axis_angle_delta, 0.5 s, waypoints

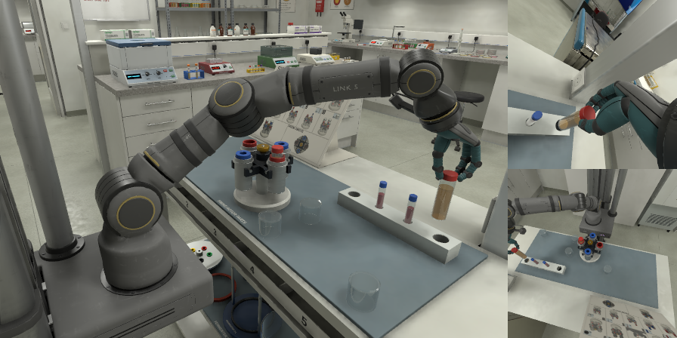R 573 -309 184, 0 0 -100, 87 -50 0, 22, tips 13 21 104, 18 56 105, 3 56 105. Base. Camera -66 -589 462, 51 75 -42, 83 -56 1

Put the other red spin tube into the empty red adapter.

position: -4.1 10.9 5.5; rotation: -0.23 0.07 0.97 1.3; gripper: 0.7; thumb: 0.1 1.3 -0.3; index: -0.1 -0.8 -0.2; middle: 0.0 -0.3 -0.1
base: 0.0 0.0 0.0
